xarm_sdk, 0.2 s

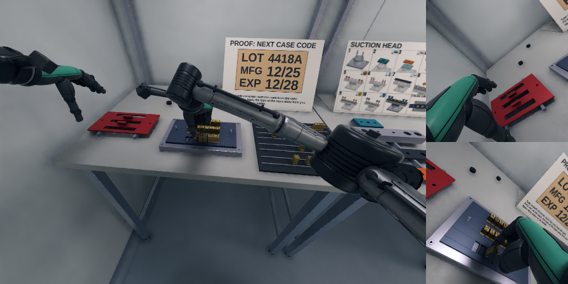R 590 32 55, 0 0 -100, 98 -18 0, 2, tips 15 33 124, 18 57 126, 6 45 63, -10 43 56, -22 42 51. L 612 332 150, 24 -4 -97, -96 15 -24, 96, tips 15 12 123, 21 -106 124, 4 -106 125, -13 -107 122, -28 -104 102. Base. Camera 181 -4 372, 74 -4 -67, -5 -100 1
right.set_servo_cartesian([589.8, 31.9, 55.1, 179.9, 0.2, 79.8])
right.set_gripper_position(22)
right.move_thumb(15.4, 33.4, 124.2)
right.move_index(17.7, 56.9, 125.9)
right.move_middle(6.4, 44.8, 62.7)
right.move_ring(-10.0, 42.7, 55.9)
right.move_little(-21.8, 41.8, 50.8)
left.set_servo_cartesian([612.4, 331.6, 150.4, -166.2, -0.1, -98.9])
left.set_gripper_position(850)
left.move_thumb(15.1, 12.0, 123.1)
left.move_index(21.1, -105.7, 124.2)
left.move_middle(4.0, -106.2, 125.3)
left.move_ring(-12.5, -106.9, 121.5)
left.move_little(-28.1, -104.4, 102.2)
base.move(0.0, 0.0, 0.0)

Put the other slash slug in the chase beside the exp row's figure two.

right.set_servo_cartesian([591.1, 31.0, 53.7, 179.9, 0.2, 77.3])
right.set_gripper_position(0)
right.move_thumb(17.1, 47.6, 119.8)
right.move_index(19.0, 42.1, 120.4)
right.move_middle(6.3, 44.3, 63.3)
right.move_ring(-10.5, 42.2, 56.4)
right.move_little(-21.3, 41.4, 51.1)
left.set_servo_cartesian([612.4, 331.6, 150.5, -166.2, -0.1, -98.9])
base.move(0.0, -0.1, 0.0)
